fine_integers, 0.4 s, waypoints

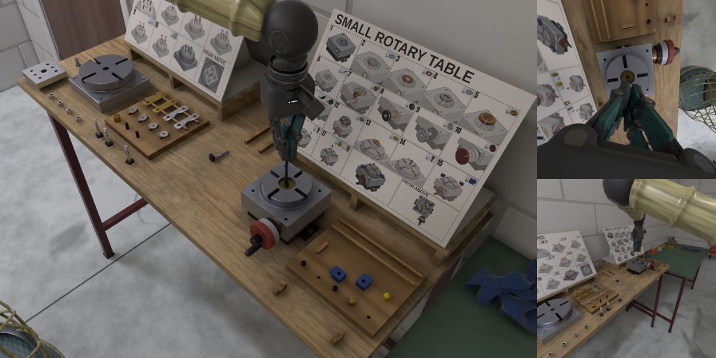R 718 -527 1048, 0 0 -100, -86 51 1, 4. Base. Camera 181 -946 1650, 53 45 -71, 65 -76 0
71825,-52688,104764,15551,-27276,-76,399,0,0,0

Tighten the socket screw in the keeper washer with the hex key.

71133,-52599,104735,22583,-21799,-73,1,0,3,0
